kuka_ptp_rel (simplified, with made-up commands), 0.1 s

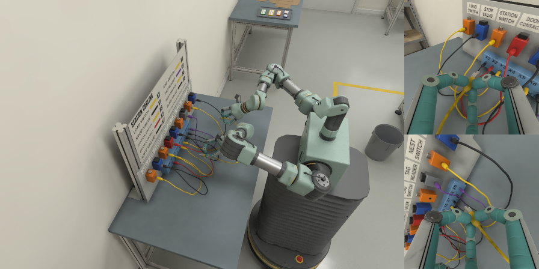R joints 96 47 -91 134 81 -106 -59, 536 -185 175, 74 1 -67, -67 -1 -74, 10, tips 0 -9 131, 14 6 133, -14 6 133. L joints 110 2 -120 109 116 -143 -36, 556 96 169, 72 57 -40, 69 -49 53, 10, tips 0 9 131, 14 -7 133, -13 -6 133. Torso joints 280. Base. Camera 265 911 1299, 23 -62 -75, -95 -31 -3

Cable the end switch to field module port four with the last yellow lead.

R: PTP_REL {A1 -0.10, A2 -0.07, A3 0.56, A4 -2.18, A5 -0.22, A6 1.47, A7 -2.53}
R: GRIP(0.0)
L: PTP_REL {A1 -1.04, A2 -1.40, A3 0.56, A4 -3.90, A5 -2.05, A6 1.48, A7 -3.38}
L: GRIP(0.0)
